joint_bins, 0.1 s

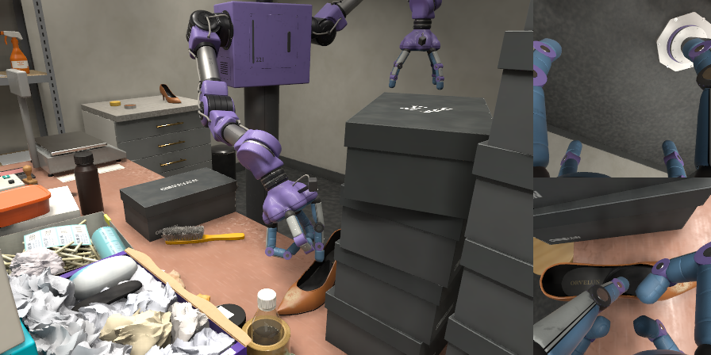R joints 43 9 48 48 -70 131, 858 -295 836, 55 27 -79, -39 -76 -53, 14, tips 0 0 179, 34 0 132, 0 34 132, -34 0 132. L joints -6 132 121 -76 76 -87, 444 405 1140, 0 0 -100, 0 -100 0, 195, tips 0 110 179, 110 0 179, 0 -110 179, -110 0 179. Camera 1465 -742 1297, -83 43 -35, 46 89 0

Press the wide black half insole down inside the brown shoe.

128 128 128 128 128 128 18 128 128 128 128 128 128 128 128 128 128 128 128 128 128 128 128 128 128 255 128 128 128 128 128 128 128 128 128 128 128 128
